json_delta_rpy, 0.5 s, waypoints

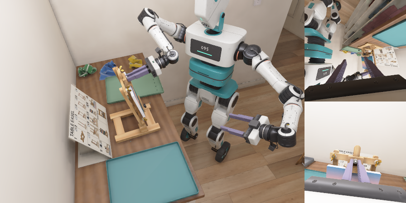R 599 -188 364, 84 -50 -22, -52 -86 0, 17. L 465 329 236, -10 -92 -38, 98 -1 -22, 70. Base. Camera 1165 546 1042, -51 -52 -69, -65 75 -9

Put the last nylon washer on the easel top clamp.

{"right": {"position": {"x": 0.1, "y": -0.1, "z": -0.2}, "rotation": {"roll": -0.1, "pitch": 0.0, "yaw": 0.0}, "grip": 0.23}, "left": {"position": {"x": 0.0, "y": 0.0, "z": -0.1}, "rotation": {"roll": 0.0, "pitch": 0.0, "yaw": 0.3}}}
